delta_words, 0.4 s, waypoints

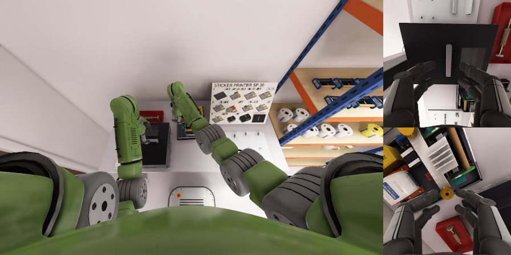R -75 713 478, 0 100 0, -41 0 -91, 32, tips 18 -24 147, 18 24 147, -18 23 147, -18 -24 146. L -251 630 309, 0 100 0, 0 0 100, 46, tips 18 31 147, 18 -31 147, -18 -31 146, -18 31 147. Base. Head 0 60. Camera 827, 0 87 50, 100 0 0

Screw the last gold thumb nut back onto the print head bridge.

R left 1 near 8 ccw 27 open 1i500500500m500500500r500501501 L right 0 open 1t500499500i500500499m500500500r500500500 B500500500
